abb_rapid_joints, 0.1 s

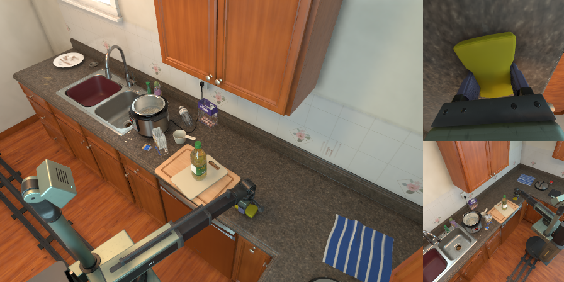R joints 4 137 134 0 -90 72, 720 -50 929, 0 0 -100, -97 -23 0, 58. Torso joints 642. Base. Camera 46 -548 2273, 46 53 -71, 76 -65 0
MoveAbsJ [4.2,137.4,133.6,-0.1,-89.8,72.3], vmax, fine, tool0;
g_MoveTo 57.9;
Set_torso [641.9];
Set_base [0.0,0.0,0.0];

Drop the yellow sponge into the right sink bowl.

MoveAbsJ [5.8,126.4,122.7,0.0,-90.0,70.7], vmax, fine, tool0;
g_MoveTo 56.7;
